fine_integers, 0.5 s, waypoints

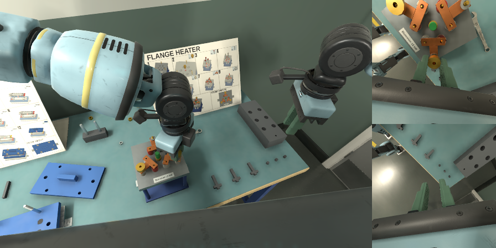R 379 -321 252, 0 -1 -100, 96 -29 0, 23. L 375 -16 183, 1 0 -100, 85 -53 0, 24. Base. Head -7 50. Camera 121 -9 613, 63 -8 -77, -12 -99 0
37901,-32134,25213,25128,18714,-52,2273,37472,-1585,18335,-27478,-15209,-104,2421,0,0,0,-1214,8785

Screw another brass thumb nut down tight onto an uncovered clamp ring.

37895,-32110,25207,25128,18714,-54,2273,37394,-1562,17501,-27480,-15205,-111,0,3,0,2,-1216,8782
